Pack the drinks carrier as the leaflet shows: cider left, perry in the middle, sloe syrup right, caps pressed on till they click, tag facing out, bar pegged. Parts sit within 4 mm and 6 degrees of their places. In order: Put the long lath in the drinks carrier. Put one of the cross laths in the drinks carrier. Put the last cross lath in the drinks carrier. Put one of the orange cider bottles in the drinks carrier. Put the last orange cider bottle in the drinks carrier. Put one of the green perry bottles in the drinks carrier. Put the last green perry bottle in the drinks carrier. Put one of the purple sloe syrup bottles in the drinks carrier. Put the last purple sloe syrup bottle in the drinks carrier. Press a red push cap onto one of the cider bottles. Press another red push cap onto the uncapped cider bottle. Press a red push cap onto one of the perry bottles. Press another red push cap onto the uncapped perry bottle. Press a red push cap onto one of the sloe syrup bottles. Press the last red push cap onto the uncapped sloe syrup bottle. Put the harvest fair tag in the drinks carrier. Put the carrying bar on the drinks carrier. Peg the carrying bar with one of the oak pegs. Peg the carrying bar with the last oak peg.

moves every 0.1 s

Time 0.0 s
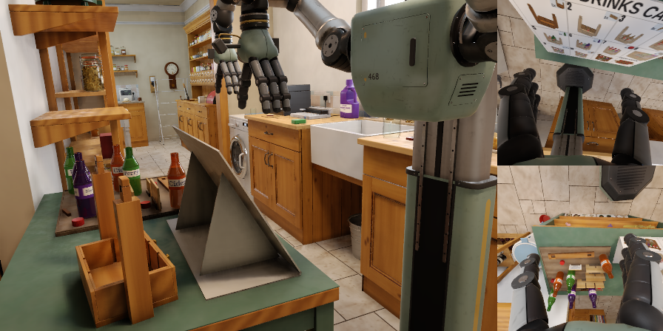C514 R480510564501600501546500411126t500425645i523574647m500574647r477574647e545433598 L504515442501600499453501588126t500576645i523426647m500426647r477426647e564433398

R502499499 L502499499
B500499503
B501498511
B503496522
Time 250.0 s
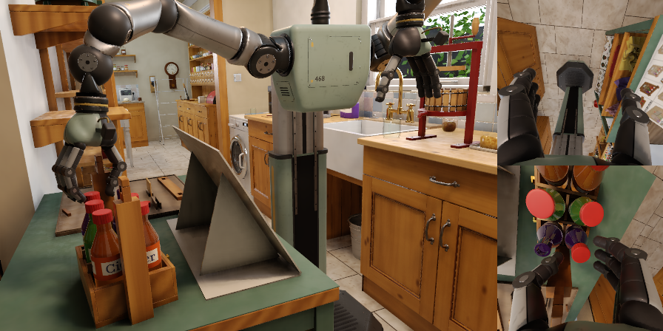C514 R421550413490599488432485429048t500465645i523530647m500531647r477530647e444458493 L592515468501600501407501463126t500576645i523426647m500426647r477426647e642433524

Rt500503500
Rt500503500
R501496502i500499500m500498500r500499500
R501486502
R501473502t500505499i500497499m500497499r500497499
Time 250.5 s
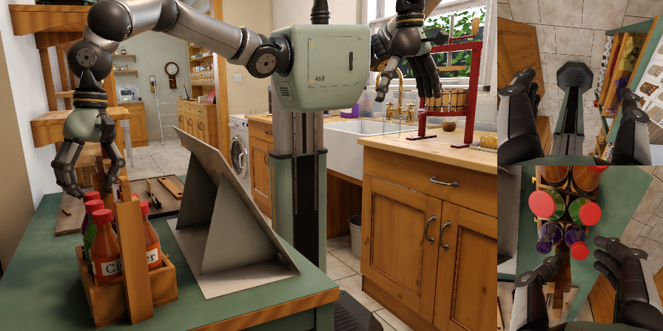C514 R421547413490599488432485429044t500467645i523529647m500529647r477529647e444457494 L592515468501600501407501463126t500576645i523426647m500426647r477426647e642433524

R501463503t500501500i500499500m500499500r500499500
R500459505t500501500i500501500
R496460512i500501500m500501500r500501500
R492463520e501481513
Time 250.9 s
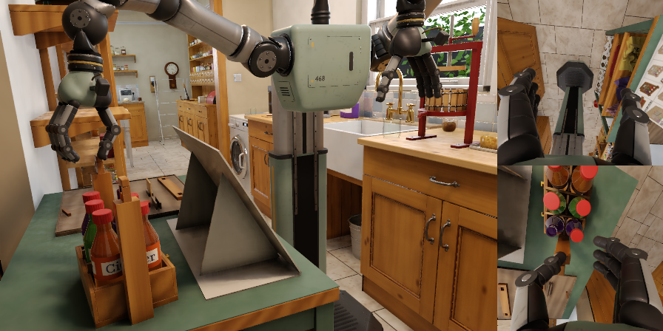C514 R420530416490599488432485429042t500469645i523529647m500529647r477528647e445450497 L592515468501600501407501463126t500576645i523426647m500426647r477426647e642433524

R487471531e496480523
R483480539e492482530
R483495539e490490529
R486508533e488500524
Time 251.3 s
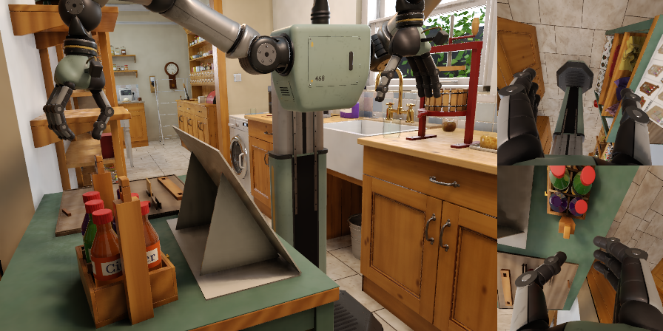C514 R412524431490599488431485429042t500469645i523529647m500529647r477529647e440442510 L592515468501600501407501463126t500576645i523426647m500426647r477426647e642433524

R491523523
R496533513
R498532506
R500524502
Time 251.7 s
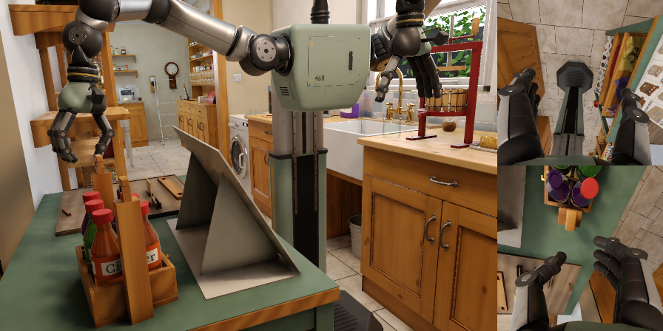C514 R410537435491599488431485429042t500469645i523529647m500529647r477529647e435448515 L592515468501600501407501463126t500576645i523426647m500426647r477426647e642433523

R502512502
hold
R501498502
hold
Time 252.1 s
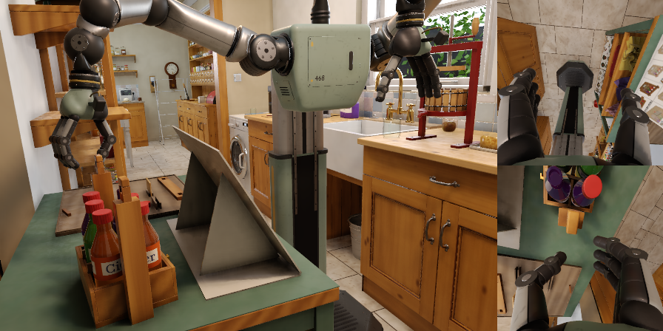C514 R410539436490599488431485429042t500469645i523529647m500529647r477529647e434450515 L592515468501600501407501463126t500576645i523426647m500426647r477426647e642433524

hold
hold
hold
R500499501
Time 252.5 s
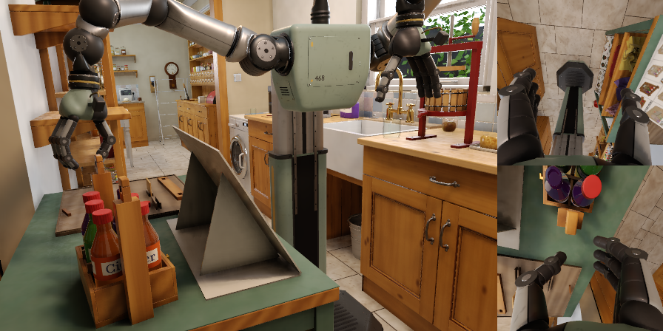C514 R410540435490599488431485429042t500469645i523529647m500529647r477529647e434450515 L592515468501600501407501463126t500576645i523426647m500426647r477426647e642433523

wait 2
R501499502
hold
B502501498
B509503492
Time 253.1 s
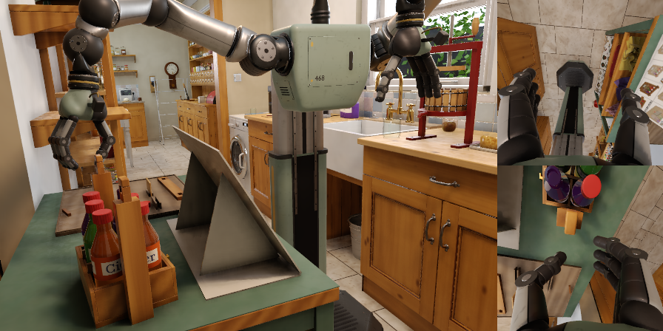C514 R409540435490599488431485429042t500469645i523529647m500529647r477529647e434450515 L592515468501600501407501463126t500576645i523426647m500426647r477426647e642433523

B520506483
B530509474
B539511467
B546512461
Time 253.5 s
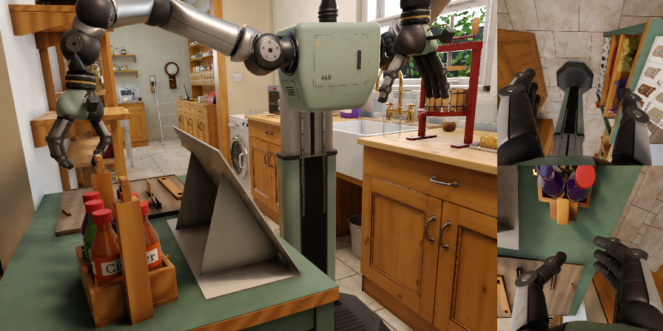C514 R407540437490599489426485434042t500469645i523529647m500529647r477529647e437450514 L591515456501600501405501470126t500576645i523426647m500426647r477426647e645433507

B551513456
B553514454
B554515454
B553514455
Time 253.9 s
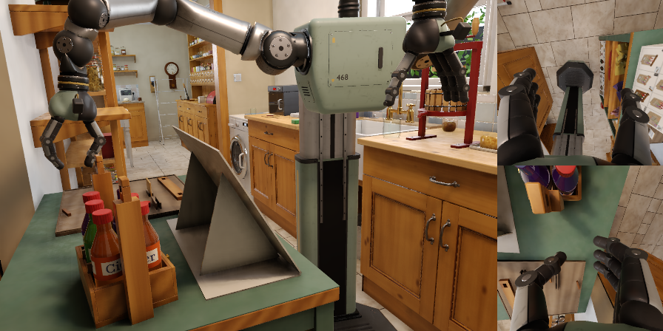C514 R402540439488599491418485445042t500469645i523529647m500529647r477529647e442450511 L587515433501600501401501483126t500576645i523426647m500426647r477426647e647433477

B549513458
B543511463
B536510469
B526508477
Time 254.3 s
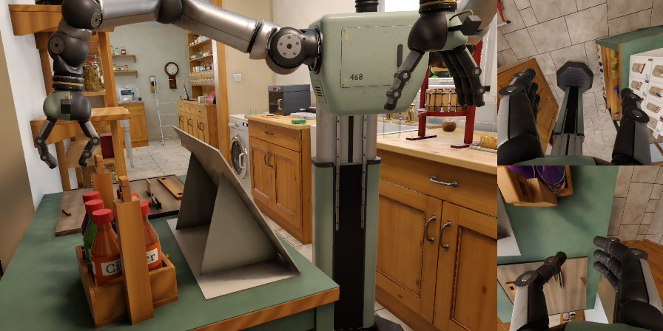C514 R398540441487599492412485455042t500469645i523529647m500529647r477529647e446450509 L581515414501600501400501494126t500576645i523426647m500426647r477426647e646433451

B516505486
hold
hold
hold
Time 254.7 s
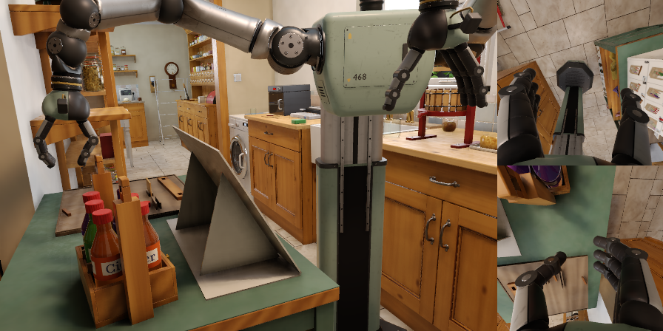C514 R397540442487599492411485457042t500469645i523529647m500529647r477529647e447450509 L580515410501600500400501497126t500576645i523426647m500426647r477426647e645432445

hold
hold
hold
hold
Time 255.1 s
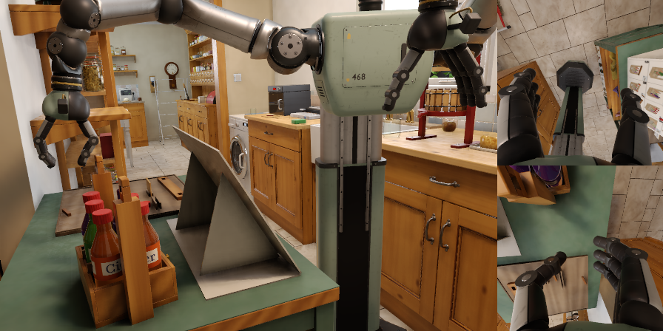C514 R397540442487599493411485457042t500469645i523529647m500529647r477529647e447450508 L580515410501600501400501497126t500576645i523426647m500426647r477426647e645433445

hold
R502499504500499500500
R505504513500494500500
R508510524500488499500
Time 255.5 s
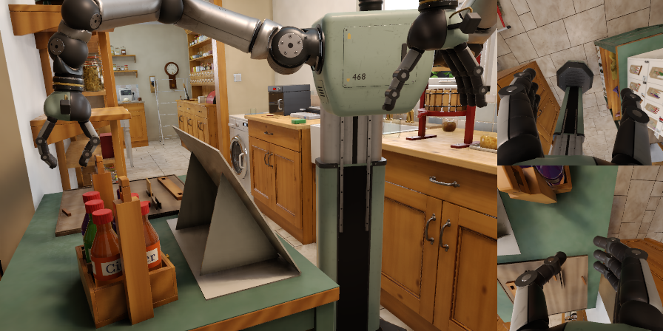C514 R398541444487599492413485453042t500469645i523529647m500529647r477529647e447450511 L580515410501600501400501497126t500576645i523426647m500426647r477426647e645433445

R511515535501481499500
R514519543502475499500
R515521546502472498500
R514521545502470498500
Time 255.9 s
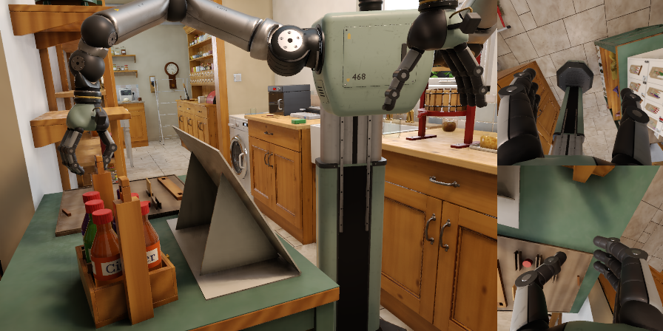C514 R402549461493599491434489426042t500469645i523529647m500529647r477529647e450447523 L580515411501600501400501497126t500576645i523426647m500426647r477426647e645433445

R514521543502469499500e509488514
R513520542502470499500
R513519542503470499500
R514519541503470500500
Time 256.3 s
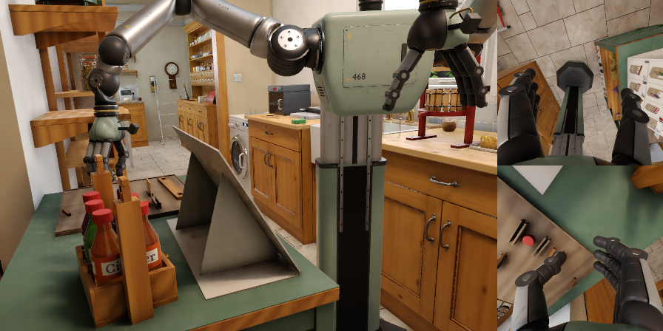C514 R407559480499600493474493404042t500469645i523529647m500529647r477529647e453442529 L580515410501600501400501497126t500576645i523426647m500426647r477426647e645433445

R514520542503470500500
R514520543503470500500
R514521544503470501500
R514521544503471501500
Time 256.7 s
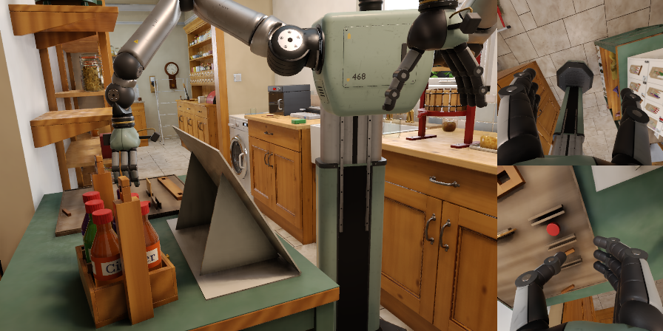C514 R413568498500600497519497402042t500469645i523529647m500529647r477529647e456439531 L580515410501600501400501497126t500576645i523426647m500426647r477426647e645433445

R513520538502476501500
R510520529501482501500
R506521517501490501500
R503520507501496500500
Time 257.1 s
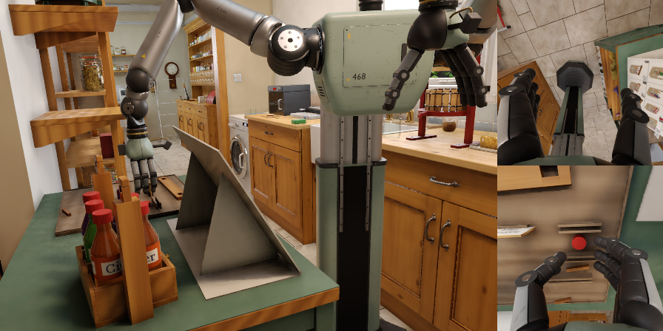C514 R416577511500600499545500411042t500469645i523529647m500529647r477529647e454441531 L580515411501600500400501497126t500576645i523426647m500426647r477426647e645433445

R501512502
R501503501
hold
hold
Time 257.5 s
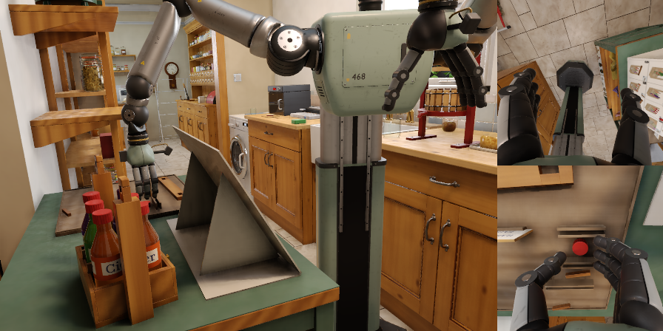C514 R416581511500600500546500411042t500469645i523529647m500529647r477529647e453443531 L580515410501600501400501497126t500576645i523426647m500426647r477426647e645433445

hold
hold
hold
R500499500 L501500501
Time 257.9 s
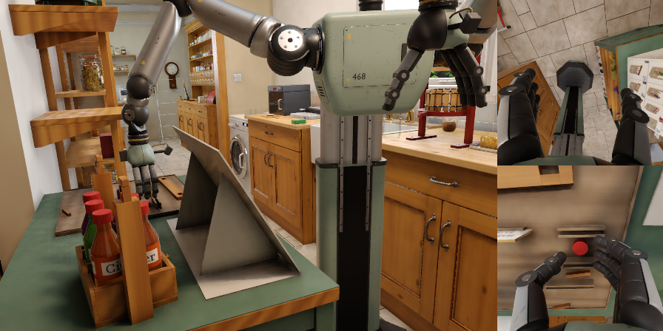C514 R416581511500600500546500411042t500469645i523529647m500529647r477529647e453443531 L580515410501600501400501497126t500576645i523426647m500426647r477426647e645433445

hold
R501499501
hold
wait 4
Rt500498500i500517501m500502500r500517501
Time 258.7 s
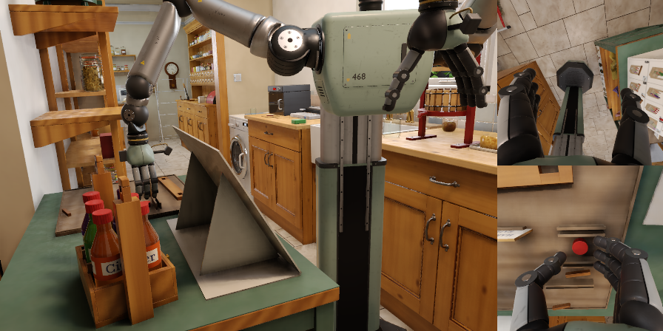C514 R416581511500600500546500411042t500469645i523529647m500529647r477529647e453443530 L580515410501600501400501497126t500576645i523426647m500426647r477426647e645433445

Ri500519501r500519501
Ri500519500r500519500
Ri500519498r500519498
Ri500519497r500519497
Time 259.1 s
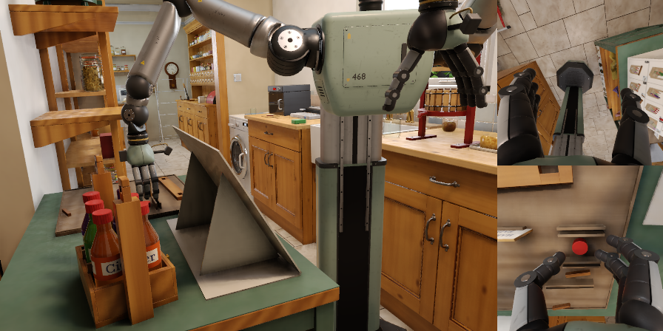C514 R416581511500600500546500411045t500467645i523550647m500531647r477551647e453443530 L580515410501600501400501497126t500576645i523426647m500426647r477426647e645433445

Ri500519496r500519496
Ri500519495r500519495
Ri500518494r500518494
Ri500514495r500514495
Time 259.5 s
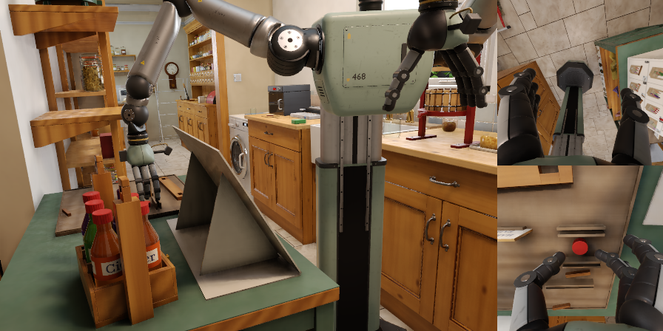C514 R416581511500600500546500411046t500467645i523574642m500531647r477574642e453443530 L580515410501600501400501497126t500576645i523426647m500426647r477426647e645433445

Ri500511496r500510496
Ri500508497r500508497
Ri500507498r500506498
Ri500504499r500503499
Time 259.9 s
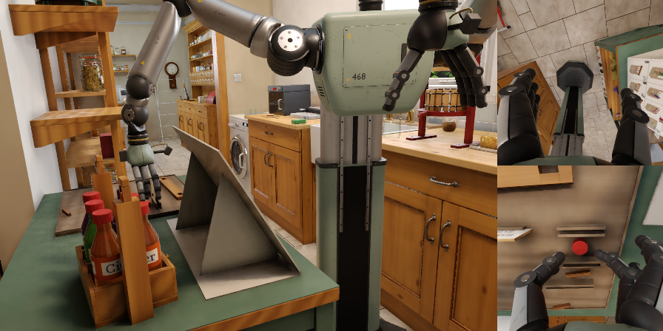C514 R416581511500600500546500411046t500467645i523586638m500531647r477586638e453443530 L580515410501600501400501497126t500576645i523426647m500426647r477426647e645433445

R501501501500499500500i500504499r500503499
R501503500i500504498r500503499
R501507500i500504498
R500509500i500504498r500503499
